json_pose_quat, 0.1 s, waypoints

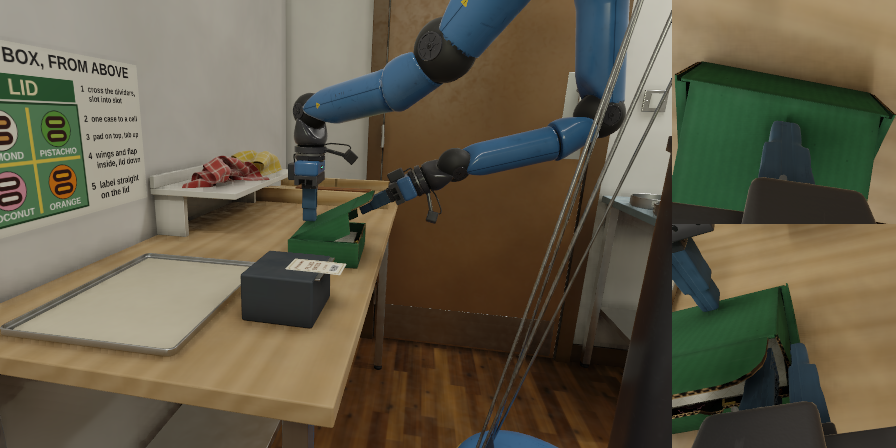R 490 -96 897, 86 19 -47, 19 -98 -5, 13. L 587 4 886, 0 0 -100, 21 -98 0, 0. Base. Camera 209 850 1100, 34 -91 -24, -93 -35 3
{"right": {"position": [0.490, -0.096, 0.897], "rotation": [0.068, -0.855, -0.070, -0.509], "gripper": 0.013}, "left": {"position": [0.587, 0.004, 0.886], "rotation": [0.001, -0.994, -0.108, -0.001], "gripper": 0.000}, "base": [0.000, 0.000, 0.000]}

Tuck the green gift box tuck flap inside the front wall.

{"right": {"position": [0.479, -0.122, 0.907], "rotation": [0.067, -0.856, -0.071, -0.508], "gripper": 0.016}, "left": {"position": [0.587, 0.004, 0.885], "rotation": [0.001, -0.994, -0.108, -0.002]}}
